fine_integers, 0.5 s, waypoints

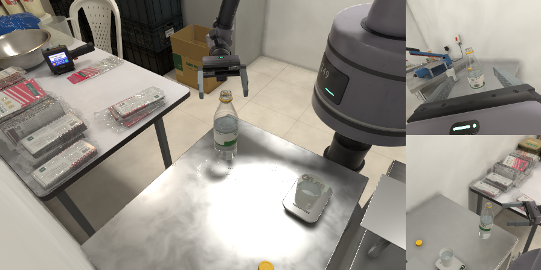R 460 8 149, 9 99 -9, 100 -9 0, 110. Camera 549 601 575, -3 -71 -70, -99 10 -6
46038,810,14946,-13496,-12292,-12269,11000

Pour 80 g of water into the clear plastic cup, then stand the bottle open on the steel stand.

45987,573,15335,-13429,-12290,-12249,11000
